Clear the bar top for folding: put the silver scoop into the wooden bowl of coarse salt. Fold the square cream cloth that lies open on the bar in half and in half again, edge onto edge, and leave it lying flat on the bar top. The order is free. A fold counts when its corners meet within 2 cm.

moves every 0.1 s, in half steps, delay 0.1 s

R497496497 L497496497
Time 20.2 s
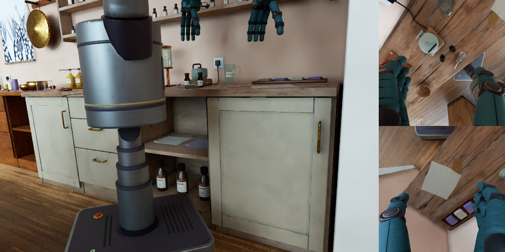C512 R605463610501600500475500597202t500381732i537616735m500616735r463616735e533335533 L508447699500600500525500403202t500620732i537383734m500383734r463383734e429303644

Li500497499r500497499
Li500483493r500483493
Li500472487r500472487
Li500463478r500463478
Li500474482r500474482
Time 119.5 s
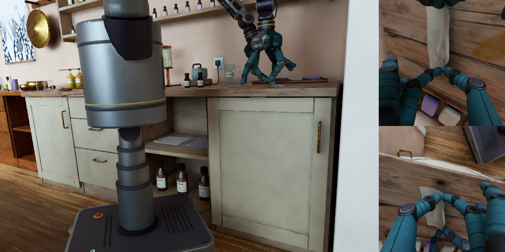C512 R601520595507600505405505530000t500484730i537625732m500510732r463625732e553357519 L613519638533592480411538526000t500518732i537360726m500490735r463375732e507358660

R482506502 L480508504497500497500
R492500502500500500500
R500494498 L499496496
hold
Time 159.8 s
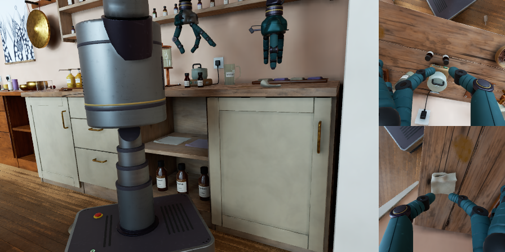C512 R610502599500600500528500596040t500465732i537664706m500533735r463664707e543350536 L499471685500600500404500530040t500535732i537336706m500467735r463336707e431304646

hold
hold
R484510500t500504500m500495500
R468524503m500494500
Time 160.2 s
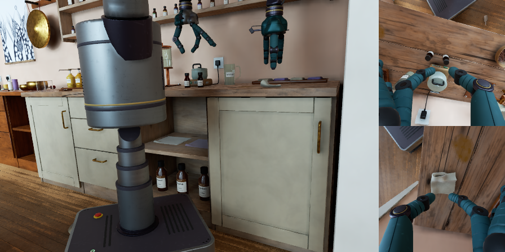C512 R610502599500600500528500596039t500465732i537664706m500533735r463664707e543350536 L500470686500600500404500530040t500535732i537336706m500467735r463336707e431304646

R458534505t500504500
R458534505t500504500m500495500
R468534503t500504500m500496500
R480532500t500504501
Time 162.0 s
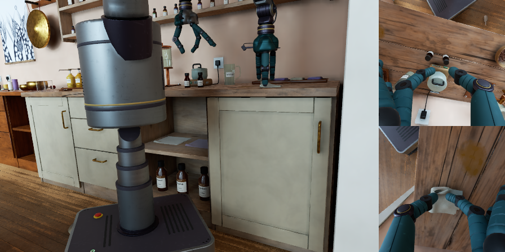C512 R600523601500600500528500596022t500474732i537663708m500524735r463656714e545357542 L499471686500600500404500530040t500535732i537336706m500467735r463336707e431304646

Rm500500499r500508492
hold
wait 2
R499498496
R499500496
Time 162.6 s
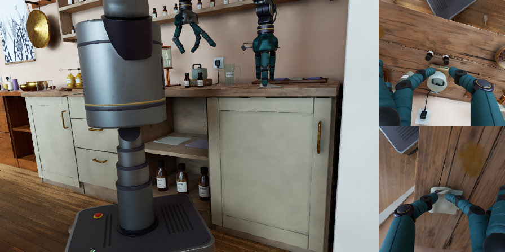C512 R600523601500600500528500596021t500474732i537663708m500524734r463656713e545357542 L499471686500600500404500530040t500535732i537336706m500467735r463336707e431304646

R498500498
R498500498
R498502498m500500501
hold
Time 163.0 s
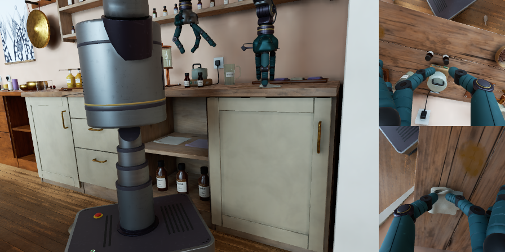C512 R600523601500600500528500596021t500474732i537663708m500524734r463656713e545358542 L499470686500600500404500530040t500535732i537336706m500467735r463336707e431304646

hold
hold
hold
R499478496m500501500
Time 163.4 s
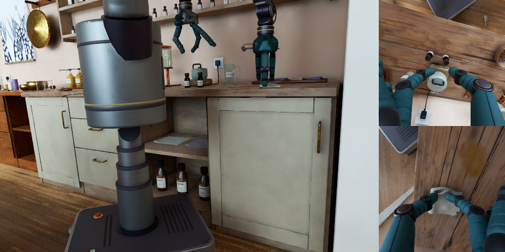C512 R600524601500600500528500596021t500474732i537663708m500523735r463656713e545358542 L499470686500600500404500530040t500535732i537336706m500467735r463336707e431304646

R499458496
R500444498
R500440498
R502436498
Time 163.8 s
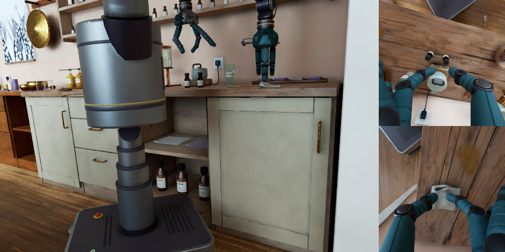C512 R600514601501600501528499596022t500474732i537663708m500524735r463656713e543351540 L499470686500600500404500529040t500535732i537336706m500467735r463336707e431304646

R505434497
R507434496
R509436496
R507448496
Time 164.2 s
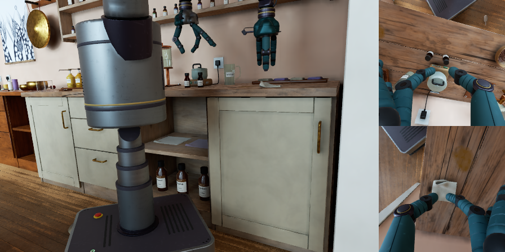C512 R601502601501600501528499596022t500474732i537663708m500524735r463656713e540346537 L499471686500600500404500529040t500535732i537336706m500467735r463336707e431304646

R505464497
R501482496m500499500
R499494496
hold
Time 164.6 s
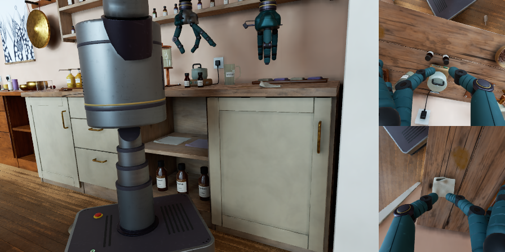C512 R603496601500600501528499596022t500474732i537663708m500524735r463656713e539343535 L499471686500600500404500530040t500535732i537336706m500467735r463336707e431304646

hold
hold
hold
R496470499 L472492504500494500500
R490442500 L445490512500488500500
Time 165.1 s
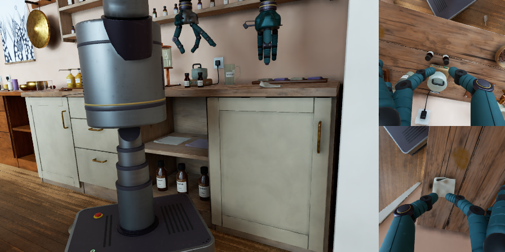C512 R602495601500600500528500596021t500474732i537663708m500523735r463656713e539343535 L499470686500600500404500529040t500535732i537336706m500467735r463336707e431304646

R484414502 L416486519500484500500
R479400498 L400486522500480500500
R478394493 L395484523500478500500
R476396483 L395484525500476500500
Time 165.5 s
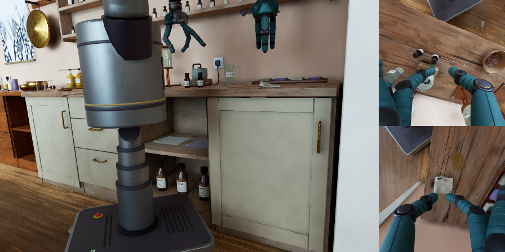C512 R599477601501600501528499596021t500474732i537663708m500523735r463656713e533334531 L481468690500600500401500516040t500535732i537336706m500467735r463336707e421302642

R474402467 L395486525500476502500
R469406454 L395486525501478504500
R464414440 L394486521501478504500
R463418434 L391488518501476504500
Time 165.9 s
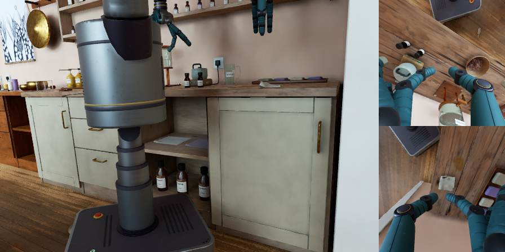C512 R592455592502600501528498596021t500474732i537663708m500523735r463656713e521319518 L456466696502600500400502497040t500535732i537336706m500467735r463336707e407299633

R462422429 L388490515501476504500
R462424431 L390490512501478504500
R465428434 L391490508501478504500
R468434439 L390492504501476504500
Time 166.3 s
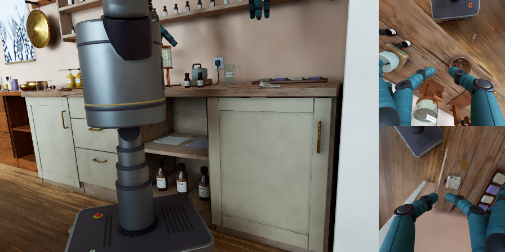C512 R585441579502600502528498596021t500474732i537663708m500523735r463656713e512311506 L435464699502600500402502481040t500535732i537336706m500467735r463336707e401299628

R475448454 L389494500501476504500
R482466467 L388494496501478506500
R492482483 L390496492501478506500
L391498489501476504500
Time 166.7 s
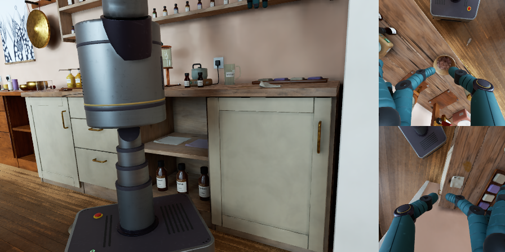C512 R581431570501600502528498596021t500474732i537663708m500523735r463656713e504306497 L411464698502600500406502465040t500535732i537336706m500467735r463336707e395298621

L390498485499476504500
L389498482499478504500
L390498477499478504500
R497498495 L391498471501476504500t500503500m500497500
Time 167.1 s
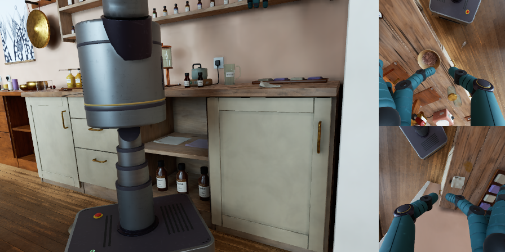C512 R581431571500600501528499596021t500474732i537663708m500523735r463656713e505306498 L388464695502600500414502449040t500535732i537336706m500467735r463336707e392298617

L392500467501476506500t500508500m500492500
L393502462499478506500t500514500m500487500e509498502
L397502459499478504500t500517500m500484500
L398502457499476504500t500518500m500482500
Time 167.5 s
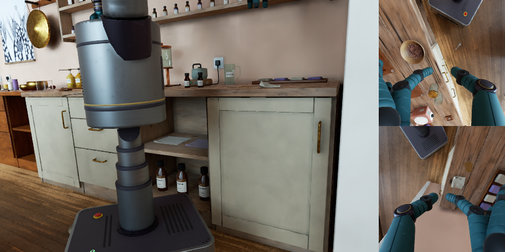C512 R581431570500600500528500596021t500474732i537663708m500523735r463656713e505306498 L363465686502600500426502433065t500548732i537336706m500455735r463336707e390298614

L401504452499476504500t500518500m500482500
L402504446499478504500t500519500m500482500
L402504444499478504500t500518500m500484500
L402504444499476504500t500512500
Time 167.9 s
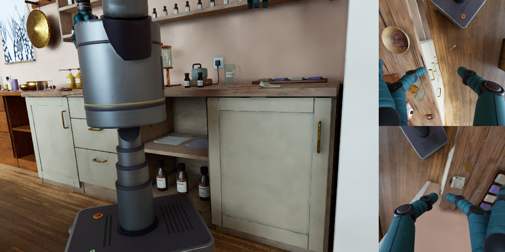C512 R581431570500600500528500596021t500474732i537663708m500523735r463656713e505306498 L345466677502600501437502422103t500566732i537336706m500435735r463336707e388298613

L402504446499478504500
L404504447499478504500
L409502449499478504500
L416502453499480506500
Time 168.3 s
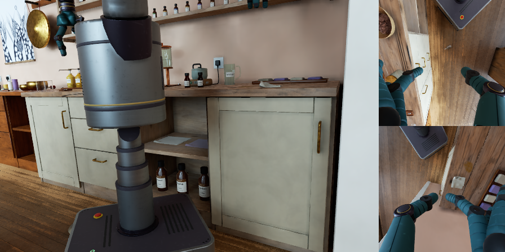C512 R581431570500600500528500596021t500474732i537663708m500523735r463656713e505306498 L325468665502600501451502413119t500575732i537336706m500428735r463336707e380301612

L436500463497486507500
L459500474497490505500
L479498488
hold
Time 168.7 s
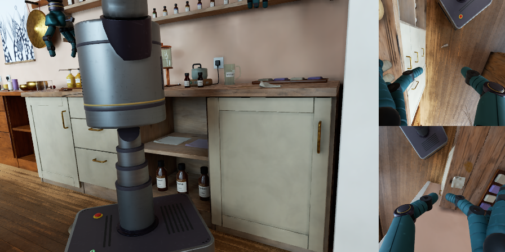C512 R581431570500600500528500596021t500474732i537663708m500523735r463656713e505306498 L313469658502600500461501408119t500575732i537336706m500428735r463336707e373303608

L498496498
L500496498
hold
hold
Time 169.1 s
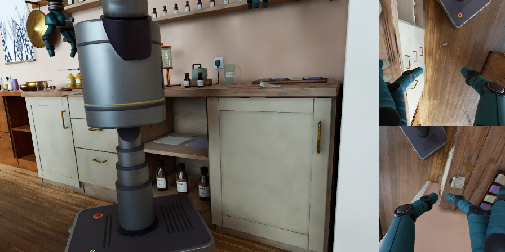C512 R581431570500600500528500596021t500474732i537663708m500523735r463656713e505306498 L313469658500600500460500408119t500575732i537336706m500428735r463336707e374303609

hold
R497496495
hold
hold
hold
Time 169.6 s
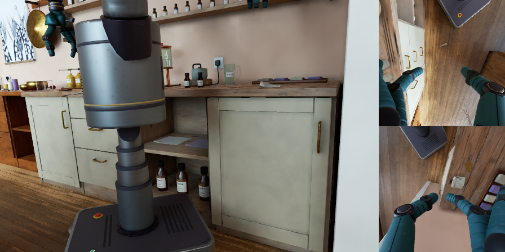C512 R581431570500600500528500596021t500474732i537663708m500523735r463656713e505306498 L313469658500600500460500408119t500575732i537336706m500428735r463336707e374303609

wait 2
R499496496 L498494498502500500500
L496492499502500502500e509496504
L495490497e512496510
L496488499e511496506
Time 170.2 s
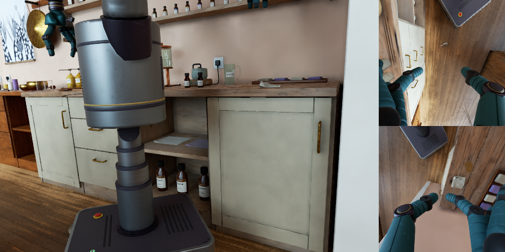C512 R581431570500600500528500596021t500474732i537663708m500523735r463656713e505306498 L312468658499600500460500408119t500575732i537336706m500428735r463336707e375302610

L496484501502500502500e513496503
L494484501502502502500e515494505
L494482501500502502500e516494507
L494482501501500504500e518494506
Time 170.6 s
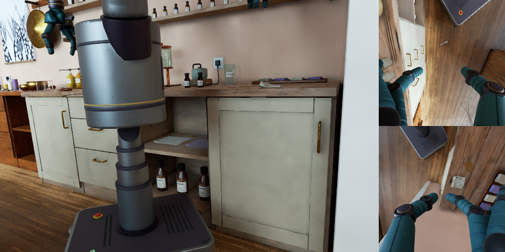C512 R581431570500600500528500596021t500474732i537663708m500523735r463656713e505306498 L311464659498600502459500409119t500575732i537336706m500428735r463336707e379301611

L494480501503500503500e520492508
L495480503503502503500e521494512
L493478504e523494511
L493478504501502504500e524496515
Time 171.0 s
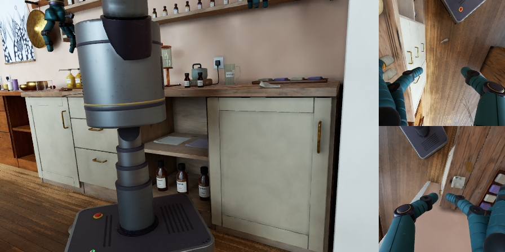C512 R581431570500600500528500596021t500474732i537663708m500523735r463656713e505306498 L311461660495600503459501409119t500575732i537336706m500428735r463336707e383299613

L493478504e526494517
L495480503503502503500e527496519
L495482503503502503500e527496521
L494482501501502504500e528498523
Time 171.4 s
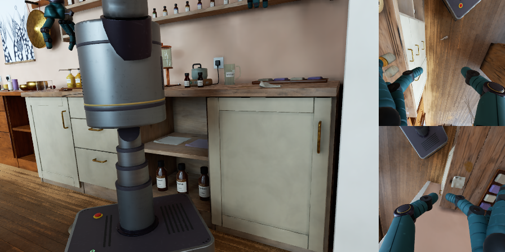C512 R581431570500600500528500596021t500474732i537663708m500523735r463656713e505306498 L309457662492600504457500410119t500575732i537336706m500428735r463336707e389298616

L493482504501502504500e526498525
L493486504501502504500e527500529
L493488504501502504500e526502533
L494492501498502502500e524504534
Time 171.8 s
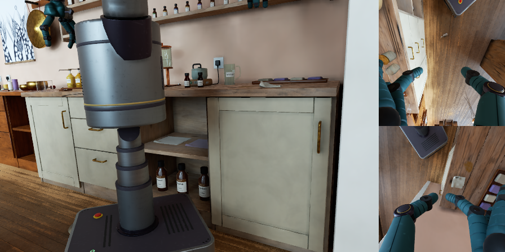C512 R581431570500600500528500596021t500474732i537663708m500523735r463656713e505306498 L308454663489599505456500410119t500575732i537336706m500428735r463336707e395298621

L494494501498502502500e522506536
L492496502501502504500e523508538
L490500500499502504500e522510542
L491504498e516512544
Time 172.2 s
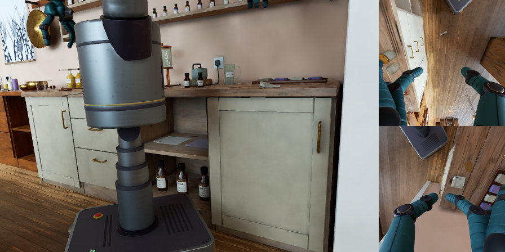C512 R581431570500600500528499596021t500474732i537663708m500523735r463656713e505306498 L306453664486599505455498411119t500575732i537336706m500428735r463336707e400299629

L491508498498502502500e511514543
L489510496e508514543
L487514495e504518544
L489516496498502500500e501518541
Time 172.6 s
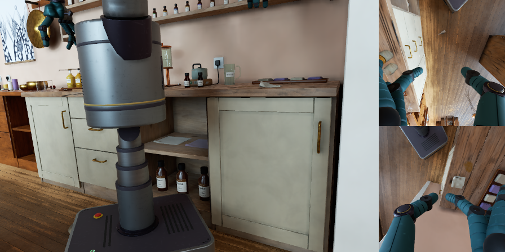C512 R581431570500600500528500596021t500474732i537663708m500523735r463656713e505306498 L305455664485599504454496411119t500575732i537336706m500428735r463336707e403302638

L488520490
L488522490
L487524488e491520535
L485526487498500500500e486520530
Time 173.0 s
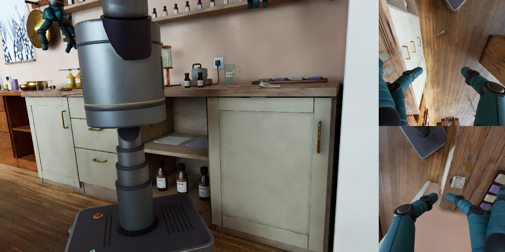C512 R581431570500600500528500596021t500474732i537663708m500523735r463656713e505306497 L303461663485599503453495412119t500575732i537336706m500428735r463336707e402306647

L484528485e482520531
L486530485500498500500e482522531
L488530482500498500500e479522527
L487532480e477522524
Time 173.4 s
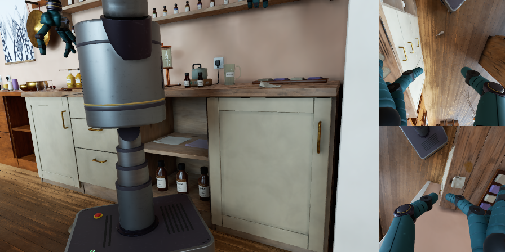C512 R581431570500600500528500596021t500474732i537663708m500523735r463656713e505306497 L300468661486599502454495411119t500575732i537336706m500428735r463336707e399311654

L487530480500498498500e474522522
L487532478
L487532478502498498500
L489532478
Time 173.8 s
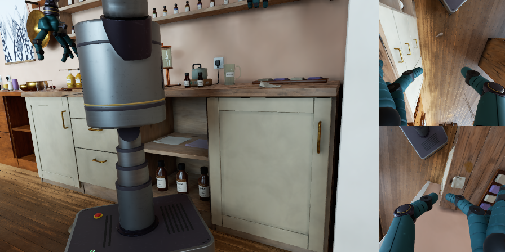C512 R581431570500600500528500596021t500474732i537663708m500523735r463656713e505306498 L297476656488599501455496411119t500575732i537336706m500428735r463336707e391318661

L489528478502498500500e471516508
L491528479502498500500e470514505
L489526478502496500500e471516507
L491526479502496498500e473518508
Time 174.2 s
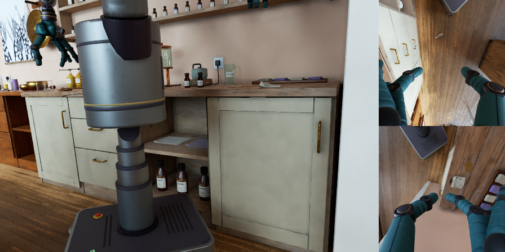C512 R581431570500600500528500596021t500474732i537663708m500523735r463656713e505306498 L296482653489599502456497410119t500575732i537336706m500428735r463336707e387320663

L491524479e475516506
L494524481502498500500
L494520483502498500500
L494516483502498500500
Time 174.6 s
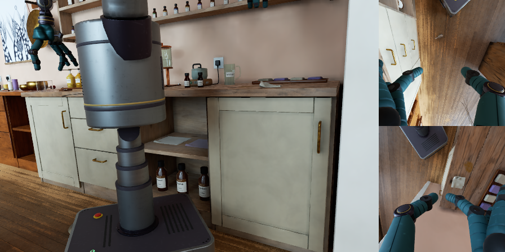C512 R581431570500600500528500596021t500474732i537663708m500523735r463656713e505306498 L294489649491600502458498409119t500575732i537336706m500428735r463336707e380325664

L494516483502498500500
L495514487502498498500e481508498
L495512489
L495508489
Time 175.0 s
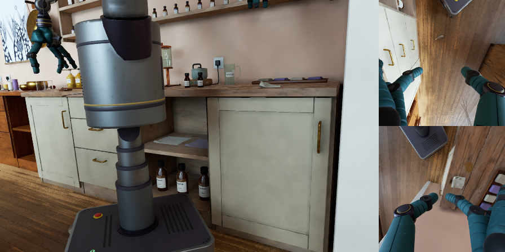C512 R581431570500600500528500596021t500474732i537663708m500523735r463656713e505306498 L293492647492600503459499409119t500575732i537336706m500428735r463336707e376327664

L498506490502498500500
L499502494
L499500494
L497498497
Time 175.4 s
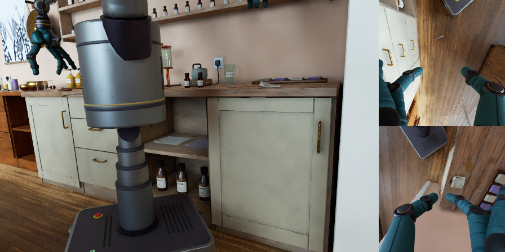C512 R581431570500600500528500596021t500474732i537663708m500523735r463656713e505306498 L293494645492600504460500408119t500575732i537336706m500428735r463336707e374328664

hold
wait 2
R497500497 L500500498
R497506497e499508506 L499506496e500508500
R499516496e499518506 L499516496e500518500
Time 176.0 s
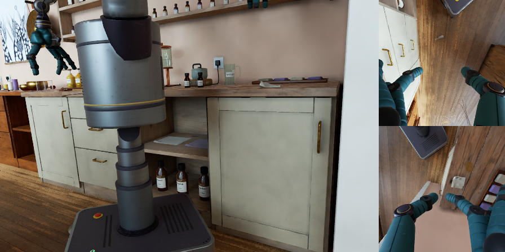C512 R581432570500600500528500596021t500474732i537663708m500523735r463656713e505306498 L293494645492600504460500408119t500575732i537336706m500428735r463336707e374328664

R500526498e501530504 L500526498e500530500
R498532498e500538502 L498534498e500538502
R497542497e502544502 L498544498e498546502
R497550497e505546503 L500552498e495550503
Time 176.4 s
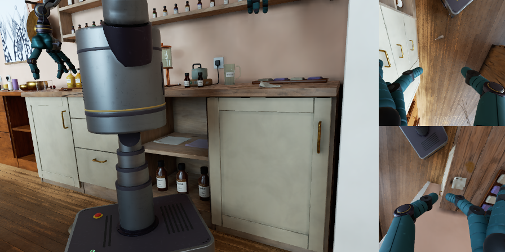C512 R581439570500600500528500596021t500474732i537663708m500523735r463656713e505312498 L293501645492600504460500408119t500575732i537336706m500428735r463336707e374334664

R500548498e505544503 L499548496e497548503
R500540498e500542502 L499540496e500544502
R499536496e500542500 L497538497e502542500
R499538496e500542500 L500540498e500542500
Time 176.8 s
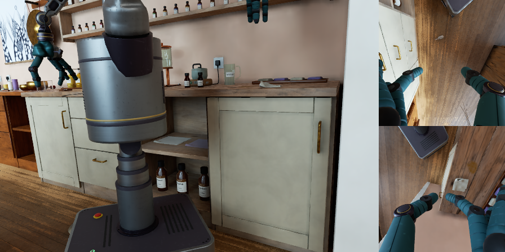C512 R581450570500600500528500596021t500474732i537663708m500523735r463656713e505324498 L293513645492600504460500408119t500575732i537336706m500428735r463336707e373346665

R497540497e500542502 L500540498e500542502
R498540498e500542502 L498540498e498544502
R500538498e500542502 L497540497e500544502
R500538498e500542502 L499540496e500542500
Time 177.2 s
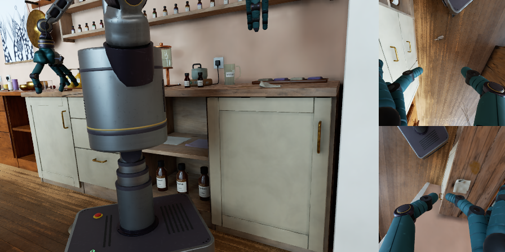C512 R581459570500600500528500596021t500474732i537663708m500523735r463656713e505330498 L293521645492600504460500408119t500575732i537336706m500428735r463336707e373353665

R497538497e502542502 L500540498e500542500
R497538497e500542500 L500538498e500542502
R499536496e500542502 L498538498e500542502
R500538498e500542502 L497538497e500542500
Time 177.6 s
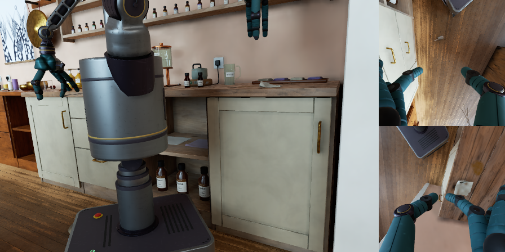C512 R581468570500600500528500596021t500474732i537663708m500523735r463656713e505339498 L293530645492600504460500408119t500575732i537336706m500428735r463336707e373362665

R500538498e500542502 L499538496e500542500
R498538498e502542502 L500540498e500542502
R497538497e502542502 L500540498e500542502
R497538497e500542502 L500538498e502542502
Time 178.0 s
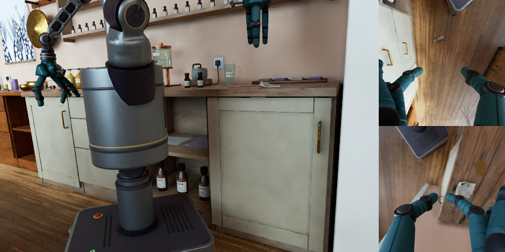C512 R581476570500600500528500596021t500474732i537663708m500523735r463656713e505348498 L293539645492600504460500408119t500575732i537336706m500428735r463336707e373371665

R499538496e500542502 L498538498e502542500
R500536498e500542502 L498538498e500542500
R500532498e500542500 L500532498e504540499
R498524498e498538498 L500524498e508532498
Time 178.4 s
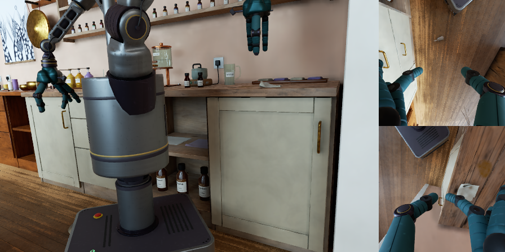C512 R581485570500600500528500596021t500474732i537663708m500523735r463656713e505358498 L293548645492600504460500408119t500575732i537336706m500428735r463336707e373380665

R499514496e498524500 L500514498e504520499
hold
hold
hold
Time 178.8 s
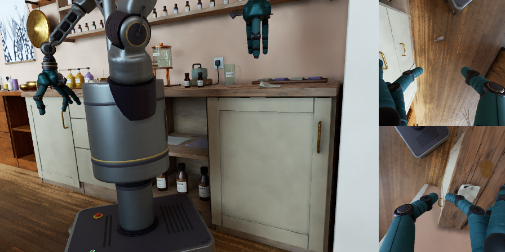C512 R581488570500600500528499596021t500474732i537663708m500523735r463656713e504363498 L293550645492600504460500408119t500575732i537336706m500428735r463336707e374385664

hold
hold
Lt500499500i500501502r500501501
Lt500476507i500519516m500507505r500514512
Lt500439508i500572540m500528512r500571540
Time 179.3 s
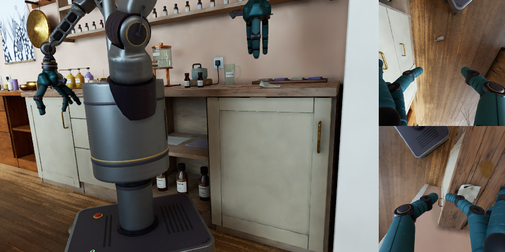C512 R581488570500600500528500596021t500474732i537663708m500523735r463656713e505363498 L293551645492600504460500408119t500575732i537336706m500428735r463336707e374385664

Lt500405497i500618542m500542513r500619542
Lt500388472i500623523m500549508r500624526
Lr500583504
Lm500519499r500539497
